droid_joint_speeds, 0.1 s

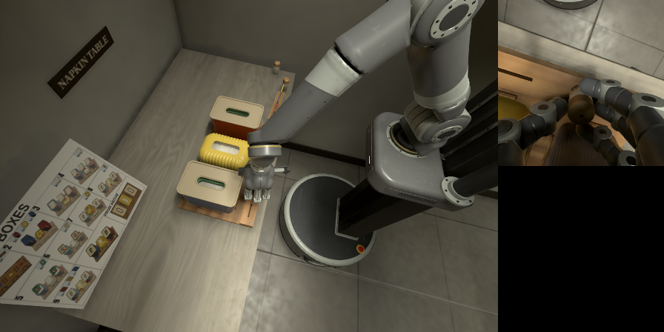R joints -21 37 6 113 -12 35 -88, 501 228 77, -1 4 -100, -30 95 4, 31, tips 0 -28 175, 30 6 176, 0 26 178, -30 5 176. Torso joints 779. Base. Camera 489 553 836, 7 -48 -88, -96 -26 7

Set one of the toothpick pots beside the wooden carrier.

[0.00, 0.00, 0.00, 0.00, 0.00, 0.00, 0.00, 0.70, 0.000, -0.068, 0.000, 0.000, 0.123, 0.010, 0.000, 0.057, 0.000, 0.000, 0.123, 0.009, 0.000, 0.000, 0.000, 0.00]
